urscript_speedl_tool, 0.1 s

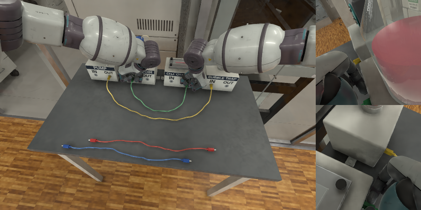R 149 594 573, -46 85 25, 86 50 -10, 0, tips 23 43 133, 28 69 136, 9 56 79. L -140 592 609, 2 99 16, 99 0 -13, 13, tips 24 -35 133, 26 -82 135, 9 -55 92. Base. Head 7 53. Camera 629, 0 80 60, 100 0 0

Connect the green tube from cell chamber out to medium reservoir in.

speedl(in_tool([0.005, 0.003, 0.005, 0.00, 0.00, 0.00]), a=5) # right
rq_move(255) # right
set_thumb([0.000, 0.000, 0.000]) # right
set_index([0.000, 0.000, 0.000]) # right
set_middle([0.000, 0.000, 0.000]) # right
speedl(in_tool([0.000, 0.000, 0.000, 0.00, 0.00, 0.00]), a=5) # left
rq_move(227) # left
set_thumb([0.000, 0.000, 0.000]) # left
set_index([0.000, 0.000, 0.000]) # left
set_middle([0.000, 0.000, 0.000]) # left
set_base([0.000, 0.000, 0.00])
set_head([0.00, 0.00])
